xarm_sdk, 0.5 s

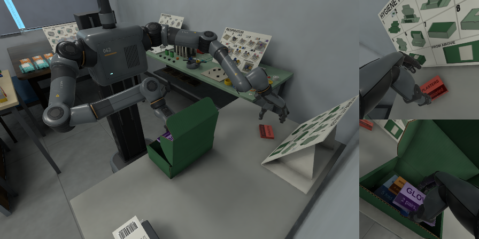R 521 -12 906, -1 0 -100, 100 7 -1, 59, tips 17 8 124, 27 84 125, 6 84 125, -16 85 121. L 744 399 899, 0 0 -100, -79 -61 0, 74, tips 17 -1 124, 28 -92 125, 6 -92 125, -17 -93 121. Base. Camera 1012 -361 1458, -62 48 -62, 64 77 -4
right.set_servo_cartesian([520.9, -11.7, 905.7, -179.7, 0.0, 94.2])
right.set_gripper_position(526)
right.move_thumb(16.9, 8.2, 123.6)
right.move_index(26.9, 83.7, 124.9)
right.move_middle(5.6, 84.5, 124.9)
right.move_ring(-16.0, 84.7, 121.2)
left.set_servo_cartesian([744.3, 399.5, 899.5, 179.8, 0.2, -52.4])
left.set_gripper_position(657)
left.move_thumb(17.0, -1.4, 123.8)
left.move_index(27.7, -92.3, 124.8)
left.move_middle(5.6, -92.0, 124.6)
left.move_ring(-16.7, -92.8, 120.6)
base.move(0.0, 0.0, 0.0)

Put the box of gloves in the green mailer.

right.set_servo_cartesian([566.2, 23.4, 856.6, -180.2, -0.4, 91.2])
right.set_gripper_position(397)
right.move_thumb(17.4, 24.5, 122.4)
right.move_index(26.0, 74.1, 124.5)
right.move_middle(5.6, 80.1, 123.7)
right.move_ring(-15.9, 82.8, 121.1)
left.set_servo_cartesian([744.2, 399.3, 899.5, 179.8, 0.2, -52.4])
left.move_thumb(17.1, -1.0, 123.8)
left.move_index(27.7, -91.9, 124.0)
left.move_middle(5.6, -92.7, 124.8)
left.move_ring(-16.4, -92.6, 120.6)
base.move(-0.1, 0.0, 0.0)
